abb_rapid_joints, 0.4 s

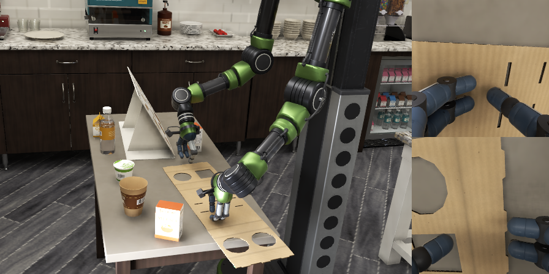R joints -7 0 71 48 -78 76, 416 -83 32, -2 12 -99, 12 -99 -12, 47, tips 0 -33 130, 12 32 130, -12 32 130. L joints 32 8 55 52 -95 54, 417 275 21, 5 -34 -94, 12 -93 34, 11, tips 0 15 145, 12 -13 146, -12 -13 146. Torso joints 823. Base. Camera 845 1497 811, -28 -88 -38, -96 27 6
T_ROB_R: MoveAbsJ [-6.8,0.0,71.4,48.5,-77.5,76.3], vmax, fine, tool0;
T_ROB_R: g_MoveTo 47.3;
T_ROB_R: Set_thumb [0.0,-32.7,129.5];
T_ROB_R: Set_index [11.5,31.6,130.4];
T_ROB_R: Set_middle [-11.5,31.7,130.4];
T_ROB_L: MoveAbsJ [31.7,7.7,54.8,52.4,-94.9,54.1], vmax, fine, tool0;
T_ROB_L: g_MoveTo 10.7;
T_ROB_L: Set_thumb [0.0,15.1,145.2];
T_ROB_L: Set_index [11.5,-12.7,145.7];
T_ROB_L: Set_middle [-11.5,-12.7,145.7];
Set_torso [822.5];
Set_base [0.0,0.0,0.0];

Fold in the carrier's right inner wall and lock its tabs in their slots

T_ROB_R: MoveAbsJ [-5.4,2.9,62.4,50.0,-74.7,70.6], vmax, fine, tool0;
T_ROB_R: Set_thumb [0.0,-33.1,129.2];
T_ROB_R: Set_index [11.5,31.7,130.3];
T_ROB_R: Set_middle [-11.5,31.8,130.3];
T_ROB_L: MoveAbsJ [31.9,9.0,51.2,52.0,-93.6,52.4], vmax, fine, tool0;
T_ROB_L: g_MoveTo 28.6;
T_ROB_L: Set_thumb [0.0,15.4,145.3];
T_ROB_L: Set_index [11.5,-30.5,150.2];
T_ROB_L: Set_middle [-11.5,-29.8,150.3];
Set_base [0.0,0.1,0.0];
